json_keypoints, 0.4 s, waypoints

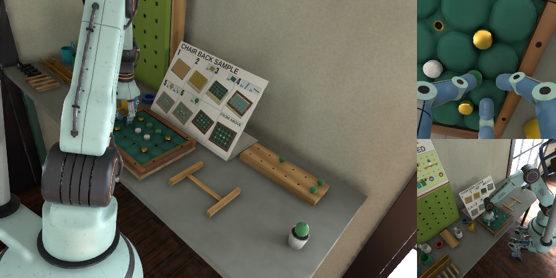R 372 270 59, 0 -1 -100, 46 89 -1, 27, tips 0 -22 146, 19 11 146, -18 11 146. Base. Camera -320 -393 678, 73 35 -59, 50 -86 12
{"arm": {"points": [372.6, 271.0, 179.3, 361.2, 249.4, 59.5, 383.1, 291.1, 59.1], "thumb": [0.0, -21.9, 146.0], "index": [18.5, 10.8, 146.5], "middle": [-18.4, 10.8, 146.1]}, "base": [0.0, 0.0, 0.000]}

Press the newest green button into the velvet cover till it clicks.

{"arm": {"points": [374.0, 268.0, 196.2, 363.0, 247.0, 76.2, 384.7, 288.6, 76.1], "thumb": [0.0, -21.2, 146.5], "index": [18.3, 10.3, 146.5], "middle": [-18.8, 10.8, 146.1]}}
